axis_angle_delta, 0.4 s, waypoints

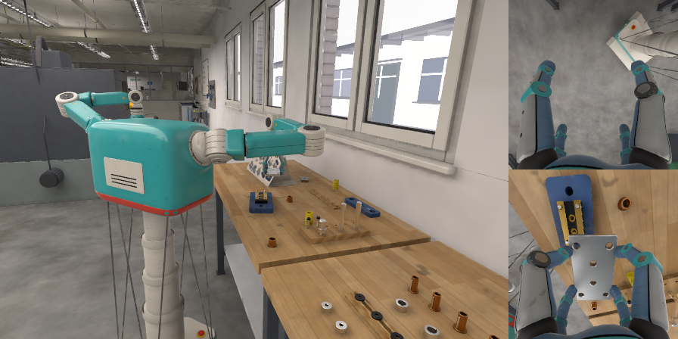R 402 -315 186, -2 0 -100, -35 -94 0, 78, tips 0 -46 123, 45 0 123, 0 46 123, -45 0 123. L 290 401 278, 0 0 -100, 0 -100 0, 126, tips 0 73 123, 73 0 123, 0 -73 123, -73 0 123. Base. Camera -753 -842 529, 85 46 -26, 48 -88 1

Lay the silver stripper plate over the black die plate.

right position: 1.4 5.2 -7.7; rotation: -0.19 -0.03 0.98 2.6; gripper: 6.3; thumb: 0.0 3.6 -1.2; index: -5.2 0.3 -2.5; middle: -0.2 -5.3 -2.6; ring: 5.2 0.3 -2.7
left position: 0.0 0.0 0.0
base: 0.0 0.0 0.0
